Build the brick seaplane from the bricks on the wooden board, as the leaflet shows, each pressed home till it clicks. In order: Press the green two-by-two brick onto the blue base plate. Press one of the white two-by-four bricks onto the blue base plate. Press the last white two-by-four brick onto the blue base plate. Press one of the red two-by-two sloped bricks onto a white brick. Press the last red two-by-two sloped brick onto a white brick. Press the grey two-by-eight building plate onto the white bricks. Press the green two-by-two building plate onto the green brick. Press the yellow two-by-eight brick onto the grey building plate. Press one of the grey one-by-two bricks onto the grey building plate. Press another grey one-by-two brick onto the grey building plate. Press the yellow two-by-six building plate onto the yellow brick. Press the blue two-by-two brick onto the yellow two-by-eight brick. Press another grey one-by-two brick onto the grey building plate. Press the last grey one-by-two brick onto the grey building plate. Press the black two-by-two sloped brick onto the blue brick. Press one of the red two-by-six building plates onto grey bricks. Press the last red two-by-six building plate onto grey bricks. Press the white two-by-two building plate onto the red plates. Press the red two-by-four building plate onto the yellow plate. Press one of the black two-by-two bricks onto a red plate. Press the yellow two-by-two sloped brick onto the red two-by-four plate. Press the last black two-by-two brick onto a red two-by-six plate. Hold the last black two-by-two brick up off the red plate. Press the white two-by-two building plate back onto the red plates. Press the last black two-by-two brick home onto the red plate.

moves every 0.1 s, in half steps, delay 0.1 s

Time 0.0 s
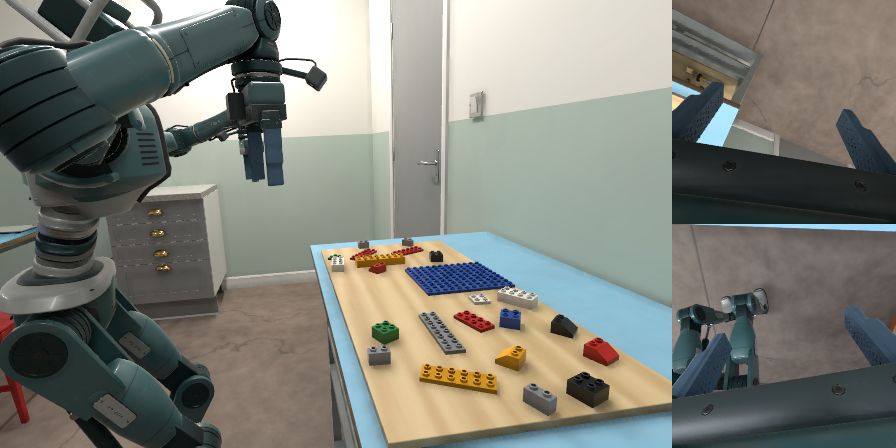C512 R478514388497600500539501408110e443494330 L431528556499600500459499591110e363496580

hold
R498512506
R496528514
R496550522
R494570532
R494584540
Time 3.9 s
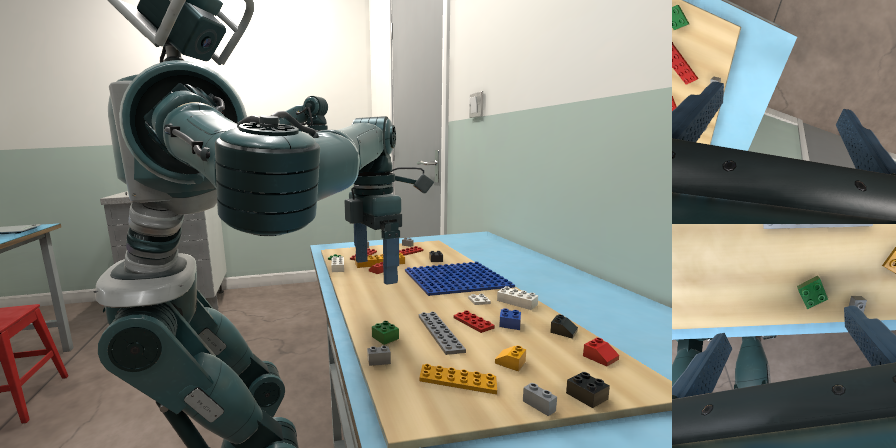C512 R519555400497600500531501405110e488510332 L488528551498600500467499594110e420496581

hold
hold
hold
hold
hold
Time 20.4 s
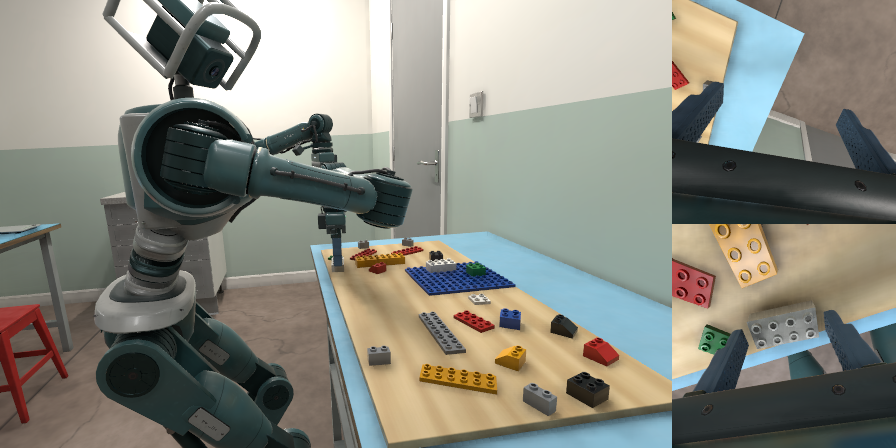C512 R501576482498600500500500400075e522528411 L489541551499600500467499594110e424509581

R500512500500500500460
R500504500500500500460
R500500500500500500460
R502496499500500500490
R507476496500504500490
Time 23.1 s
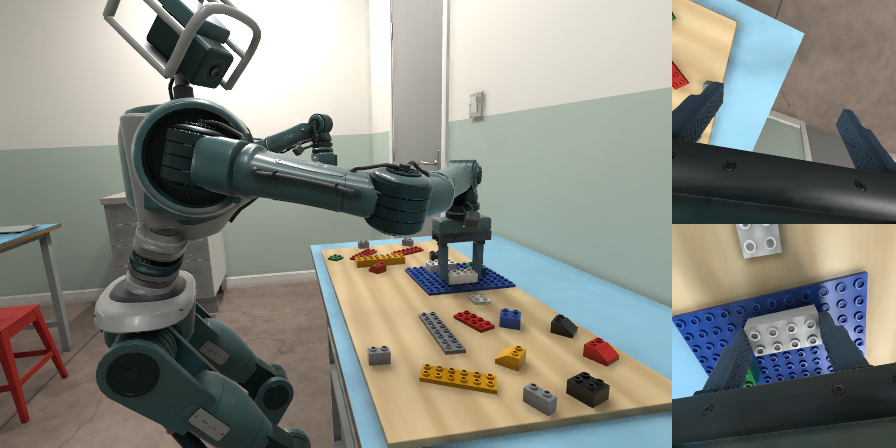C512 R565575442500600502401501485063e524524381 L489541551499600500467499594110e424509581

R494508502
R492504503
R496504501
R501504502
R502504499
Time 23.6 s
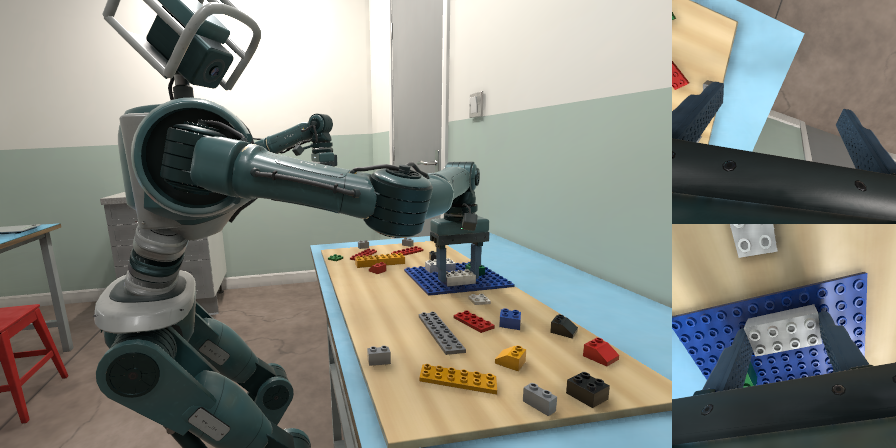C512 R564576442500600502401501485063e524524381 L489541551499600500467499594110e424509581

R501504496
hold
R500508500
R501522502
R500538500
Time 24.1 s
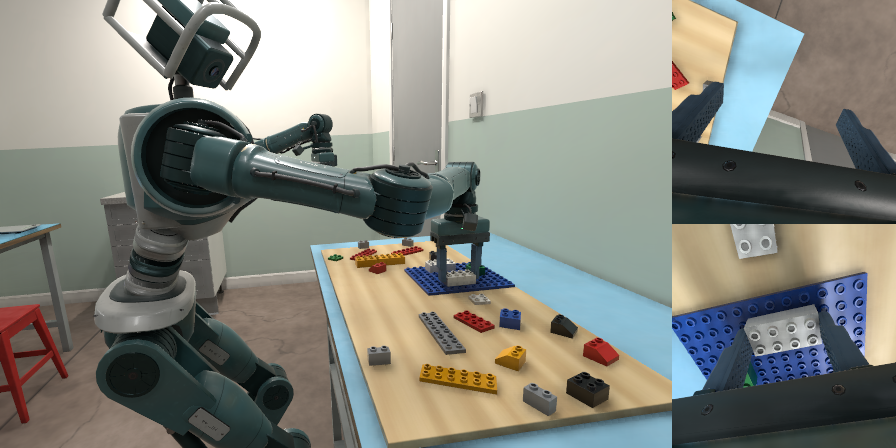C512 R565576442500600502401501485063e524524380 L489541551499600500467499594110e424509581

R500540500
hold
hold
R501516502
R499500503500500500514
R499496503500500500512
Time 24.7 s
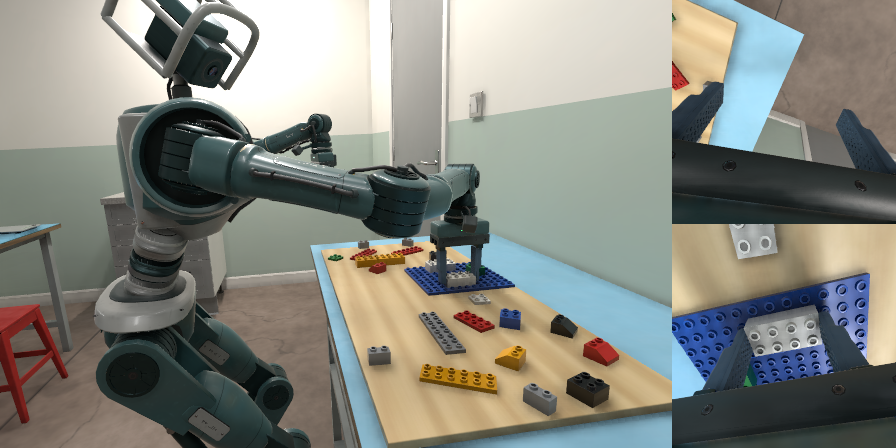C512 R565577442501600503401501485063e524525381 L489542551499600500467499594110e424509581

hold
hold
R500496500
R501476497
R505456490500498500468
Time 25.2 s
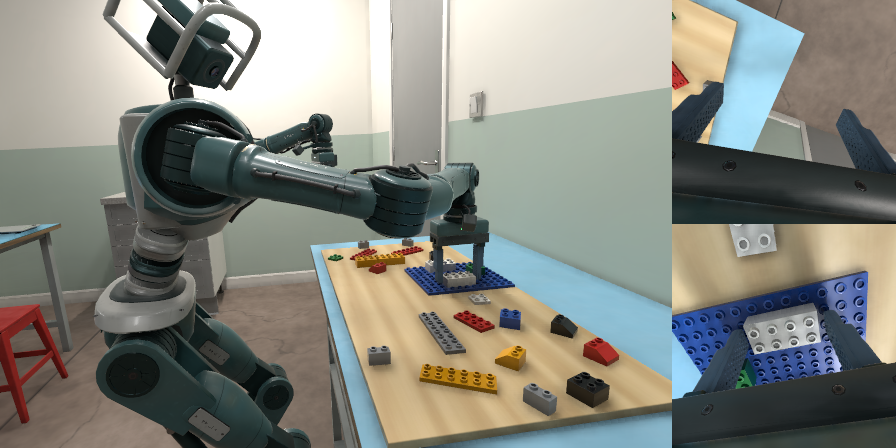C512 R564576442501600503401501485075e524525380 L489541551499600500467499594110e424509581

R516458459500494500500
R527470425500490500500
R536484401501486502500
R540494394501484502500
R545500390500484500500
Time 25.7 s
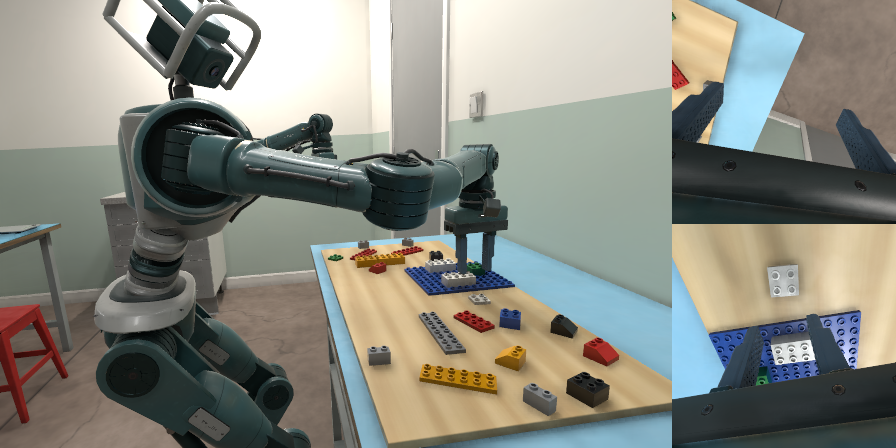C512 R570567428500600503403501478043e522520371 L489541551499600500467499594110e424509581

R548500391499484498500
R546502392499484498500
R542504393500484500500
R539506398498484501500
R540508400498484501500
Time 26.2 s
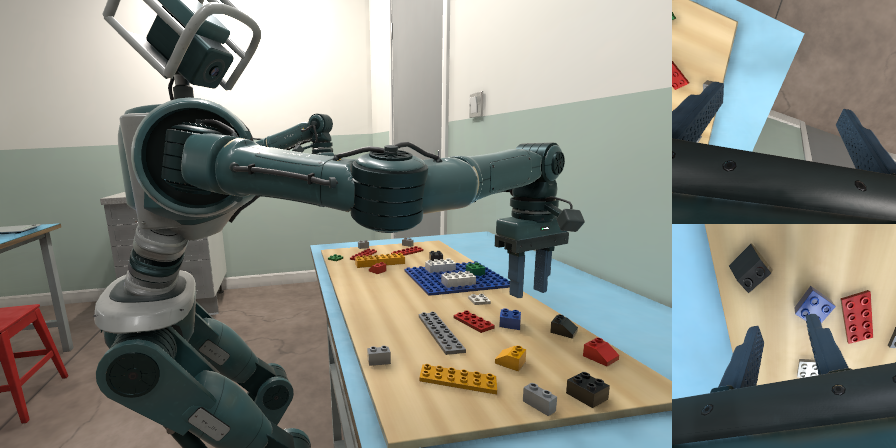C512 R582567397500600503407501463043e518517360 L489541551499600500467499594110e424509581

R537510403500486500500
R532512413499488498500
R524516435499490498500
R518516458499492498500
R509510478
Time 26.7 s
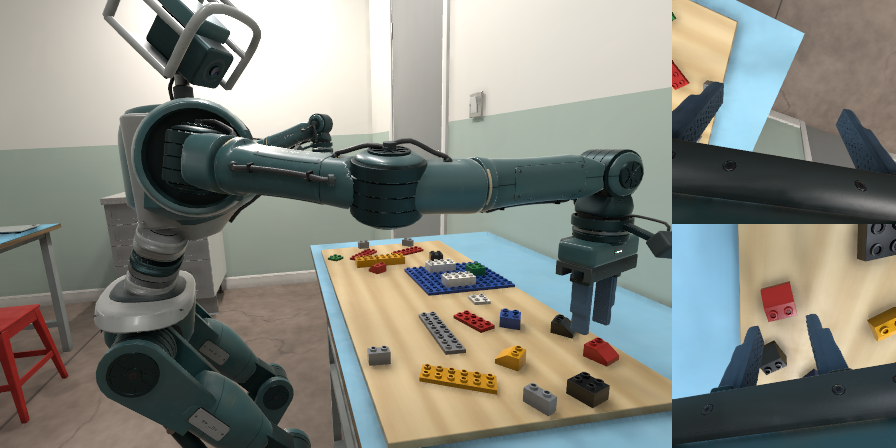C512 R592570373499600503412501452043e518516360 L489541551499600500467499594110e424509581

R504504492498500501500
hold
hold
R503518501
R503534501
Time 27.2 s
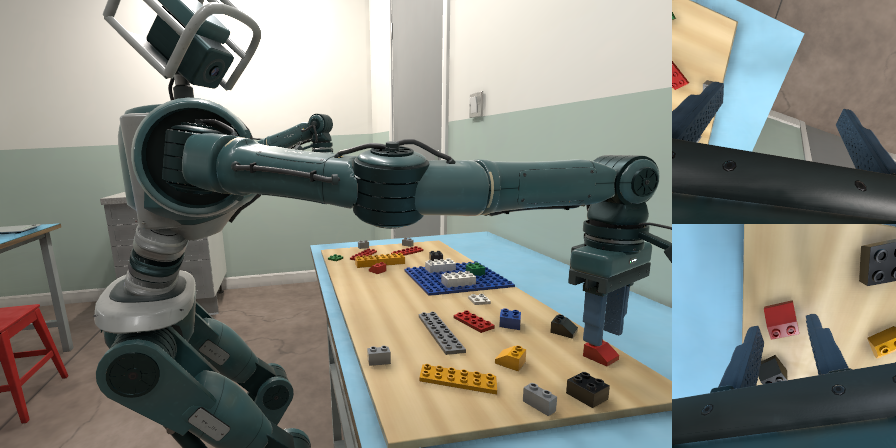C512 R593572370499600503413501450043e519517362 L489542551499600500467499594110e424509581

R503534501
R500520500500500500460
R500510500500500500460
R500504500500500500462
hold
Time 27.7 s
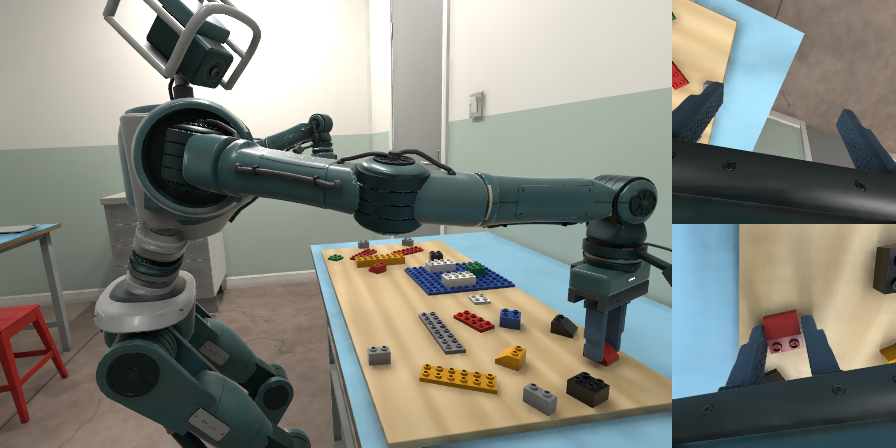C512 R594578370499600502413501450031e519519364 L489541551499600500467499594110e424509581

R498498501
R496476506500504500500
R491454516500512500500
R477452539500532500500
R464462563500550500500
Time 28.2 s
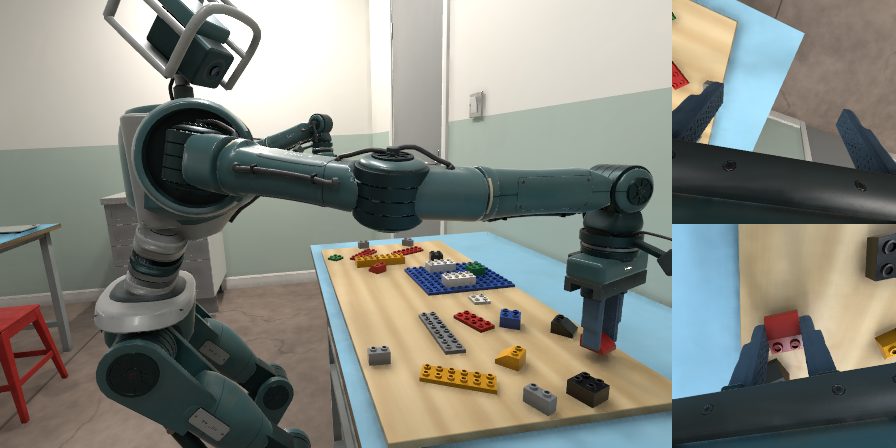C512 R592573372499600502411501454031e519517361 L489542551499600500467499594110e424509581

R454474575500562500500
R451482580502566499500
R452488584503566501500
R454492587501568502500
R452494588501568502500
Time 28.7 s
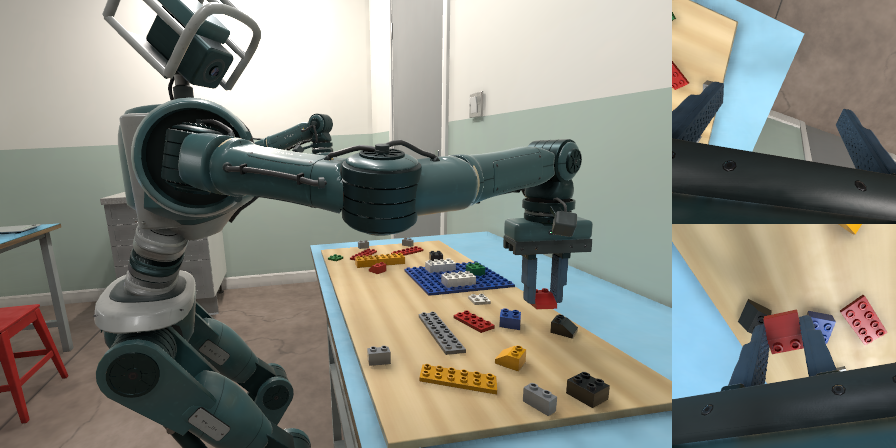C512 R580566392502600502400502509031e516517355 L489541551499600500467499594110e424509581

R450494584500566500500
R450498584500568500500
R454500583503568501500
R452502584503568501500
R447506581500566500500
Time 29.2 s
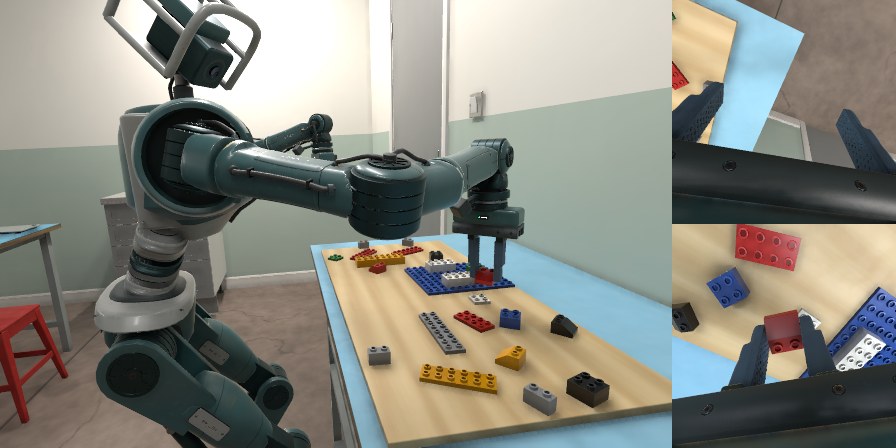C512 R566565417503600501426501567031e518520361 L489542551499600500467499594110e424509581

R449510581500566500500
R452516582500566500500
R462524568500554500500
R475532544501538502500
R486532522503522501500
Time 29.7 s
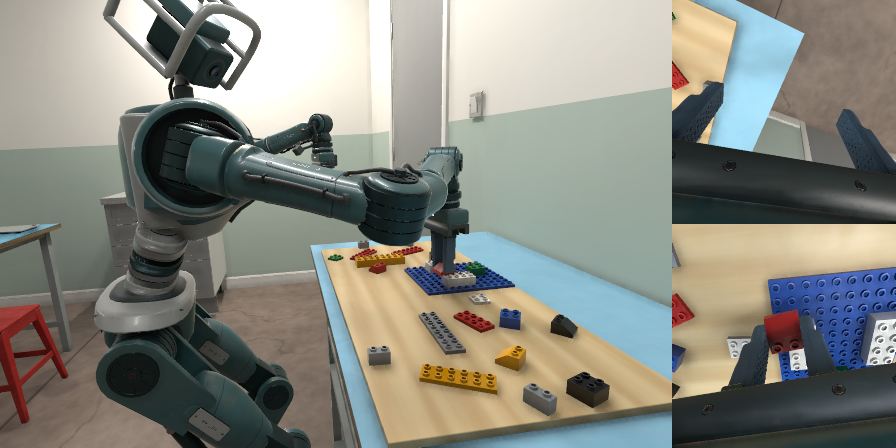C512 R554569439503600499476502597031e521525372 L489542551499600500467499594110e424509581

R496528506
hold
R499504498
R500500500
hold
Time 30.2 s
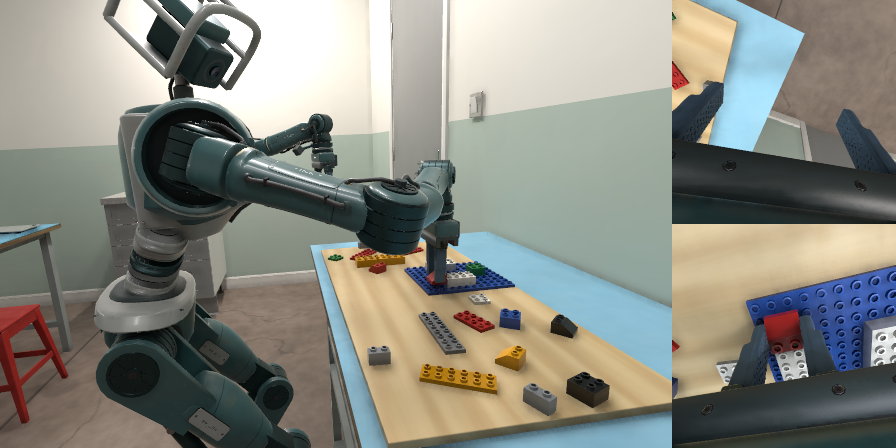C512 R552574442503600500486500599031e521528373 L489541551499600500467499594110e424509581

R500502500
R501508502
R501514502
R503512501
R506506500
R503506497
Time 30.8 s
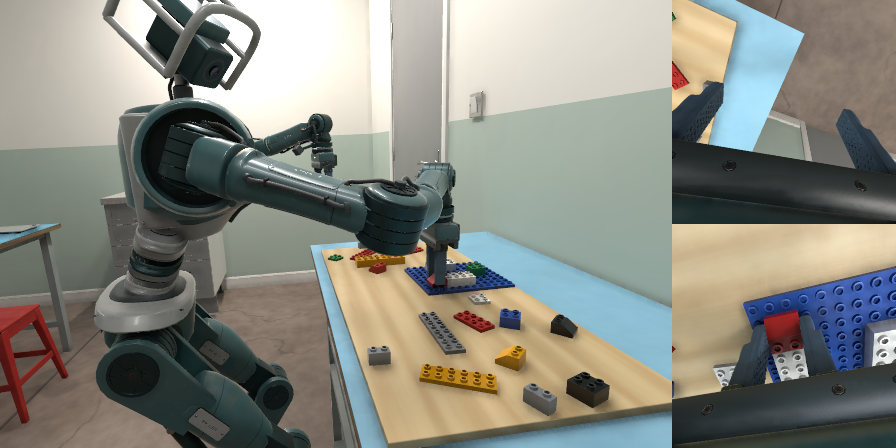C512 R552576442503600500485500599031e521529373 L489541551499600500467499594110e424509581

R499508496
R497508499
R499506503
R498506501
R499508498
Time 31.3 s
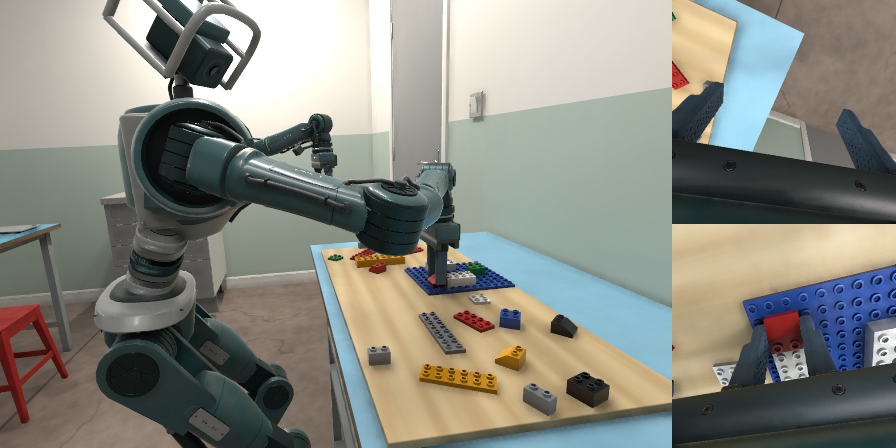C512 R552576442503600500486501599031e521529374 L489541551499600500467499594110e424509581

R499518498
R501528497
R501530497
R501530497
hold
hold
